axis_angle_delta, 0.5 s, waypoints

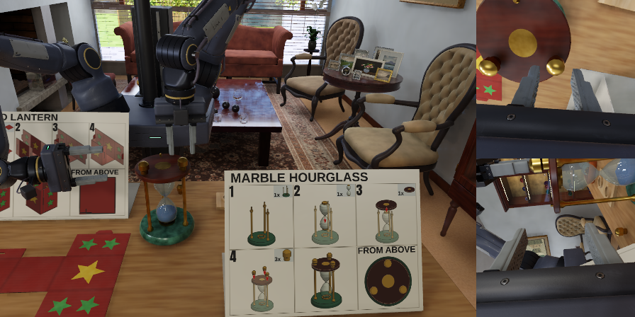R 474 -9 194, -29 96 0, 0 -1 -100, 70. L 486 200 252, 0 0 -100, -20 98 0, 38. Base. Camera 1221 333 615, -89 0 -46, -2 100 3

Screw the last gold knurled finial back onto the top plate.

left position: -3.0 -0.5 0.8; rotation: 0.00 0.00 1.00 31.5
base: 0.0 0.0 0.0
